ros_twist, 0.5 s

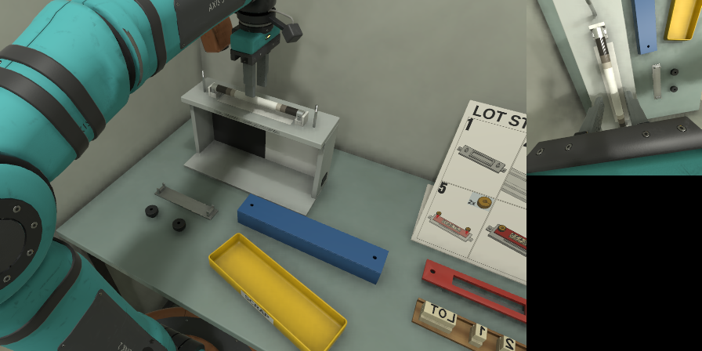R 507 -26 245, 0 0 -100, -99 15 0, 38. Camera -112 -262 627, 68 24 -69, 34 -94 2

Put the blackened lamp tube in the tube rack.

twist: {linear: {x: 0.000, y: 0.000, z: -0.056}, angular: {x: 0.00, y: 0.01, z: 0.00}}
gripper: {position: 0.035}
